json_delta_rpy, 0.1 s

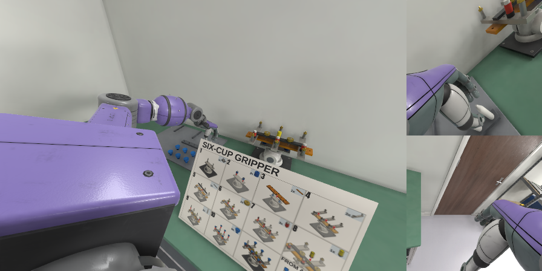R 380 -438 475, 0 0 -100, 98 -18 0, 96, tips 15 -12 123, 21 106 124, 4 106 125, -13 107 122. L 449 620 100, 2 1 -100, -95 -31 -3, 31, tips 15 -24 124, 23 -70 125, 6 -70 125, -10 -41 65. Base. Head 63 32. Camera 127 80 516, 39 76 -52, 89 -45 0

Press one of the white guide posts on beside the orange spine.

{"left": {"position": {"x": 0.2, "y": 0.1, "z": -8.9}}}
